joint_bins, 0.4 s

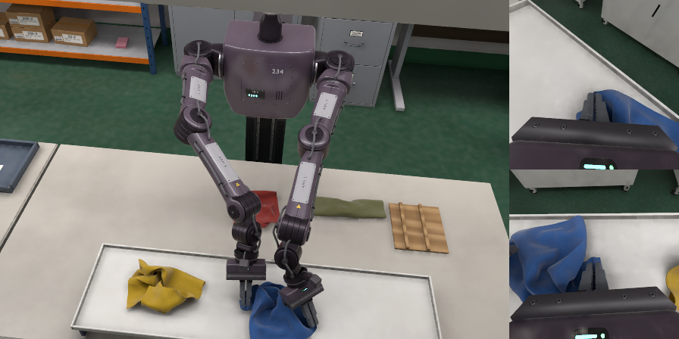R joints 86 -2 -117 45 -43 -10 -44, 731 -1 883, 58 6 -81, 10 -100 0, 4. L joints 76 -9 -94 4 -49 -30 -45, 772 192 883, 51 41 -76, 63 -78 0, 3. Torso joints 747. Base. Camera 1406 46 2130, -69 -4 -72, -9 100 3

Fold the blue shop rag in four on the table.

127 126 128 125 127 129 128 0 127 129 140 128 134 120 117 12 128 128 128 128
